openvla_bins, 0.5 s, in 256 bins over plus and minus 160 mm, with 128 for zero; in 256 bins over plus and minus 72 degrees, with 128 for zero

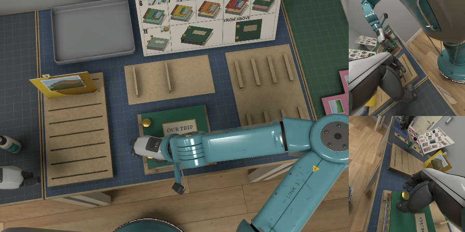R -63 107 931, 0 30 95, -93 -34 11, 42, tips 15 18 124, 24 75 125, 6 76 125. L -387 173 873, 0 30 95, -99 14 -5, 23, tips 16 -20 106, 17 -73 107, 6 -44 74. Base. Camera 979, 0 -30 -95

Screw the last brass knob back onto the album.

127 127 129 128 112 75 112 128 128 128 128 128 128 128 128 128 128 128 128 128 128 128 62 128 128 128 128 128 128 128 128 128 128 128 128
